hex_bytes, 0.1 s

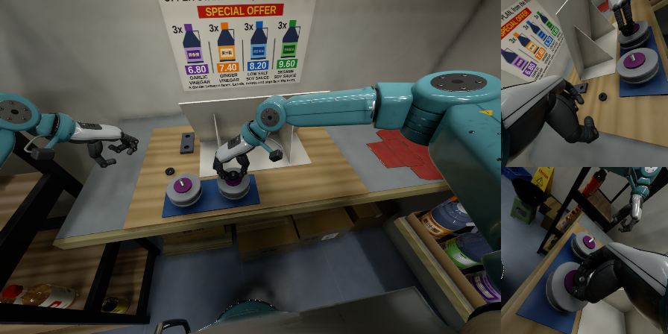R -53 421 338, 0 100 0, -100 0 -3, 29, tips 16 23 124, 24 66 125, 6 68 125. L -370 383 365, 0 100 0, -65 0 -76, 18, tips 17 -23 107, 17 -70 108, 6 -43 74. Base. Camera 526, 0 75 66, 100 0 0

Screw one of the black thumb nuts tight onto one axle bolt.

8017F87F7804803611C5180C8497F27F57D67F68017EA7F2800800800800800800CED800800800800800800800800800800800800
